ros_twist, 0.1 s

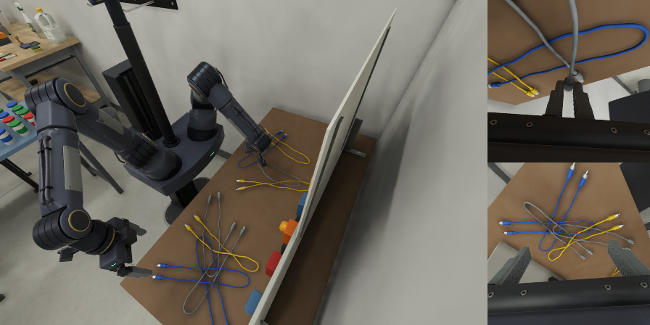R 379 -459 1059, 17 24 -96, -83 56 0, 110. L 345 186 863, -43 45 -78, -72 -69 0, 13. Base. Camera 753 -469 1652, -39 53 -76, 85 53 -6

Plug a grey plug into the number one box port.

right_twist: {linear: {x: 0.000, y: 0.000, z: 0.000}, angular: {x: 0.00, y: 0.00, z: 0.00}}
right_gripper: {position: 0.110}
left_twist: {linear: {x: 0.080, y: 0.020, z: 0.016}, angular: {x: 0.01, y: 0.02, z: -0.68}}
left_gripper: {position: 0.000}
cmd_vel: {linear: {x: 0.000, y: 0.000}, angular: {z: 0.00}}
